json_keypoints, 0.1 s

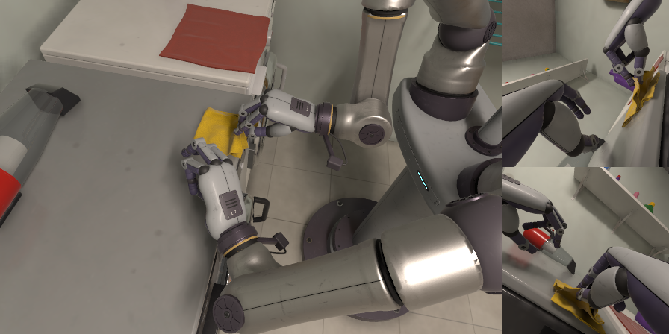R 559 6 43, 71 -20 -68, 66 -18 73, 0, tips 18 44 137, 23 57 139, 5 52 138, -11 28 71. L 655 111 66, 57 -70 -44, 4 56 -83, 40, tips 17 -23 137, 25 -80 138, 5 -80 138, -11 -31 88. Camera 607 453 574, -9 -55 -83, -100 8 5
{"right": {"points": [474.0, 29.7, 124.6, 552.1, 7.7, 35.6, 565.3, 4.2, 50.3], "thumb": [17.6, 44.0, 137.3], "index": [22.8, 56.5, 138.6], "middle": [5.5, 52.2, 138.2], "ring": [-11.0, 27.5, 70.6]}, "left": {"points": [586.5, 194.5, 118.7, 656.0, 128.0, 40.9, 653.4, 94.2, 90.8], "thumb": [16.6, -23.1, 136.9], "index": [25.1, -79.8, 137.9], "middle": [5.5, -80.0, 137.6], "ring": [-10.9, -30.5, 87.8]}}

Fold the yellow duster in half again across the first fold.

{"right": {"thumb": [21.8, 84.6, 114.9], "index": [20.8, 32.4, 127.5], "middle": [5.5, 32.7, 124.9], "ring": [-10.9, 27.5, 70.4]}, "left": {"points": [586.6, 194.5, 118.8, 656.0, 128.0, 40.8, 653.4, 94.1, 90.9], "thumb": [16.6, -22.4, 136.3], "index": [25.0, -79.8, 138.0], "middle": [5.5, -80.0, 137.4], "ring": [-10.9, -30.5, 87.9]}}
